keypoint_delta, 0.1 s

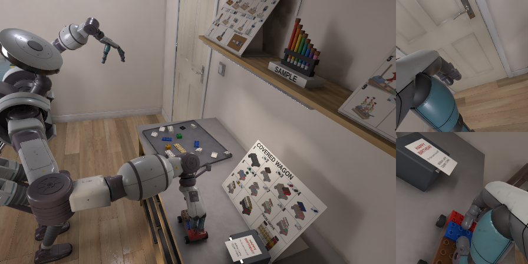R 76 809 599, 0 100 -2, 29 -2 -96, 7, tips 24 39 134, 26 76 135, 9 56 80. L -548 537 1705, 0 100 0, -78 0 -62, 119, tips 21 14 152, 30 -130 154, 6 -130 154. Camera 866, 6 53 84, 99 -11 0

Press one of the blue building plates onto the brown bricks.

R500500500501500495498500504i500500500m500500500 L500500500
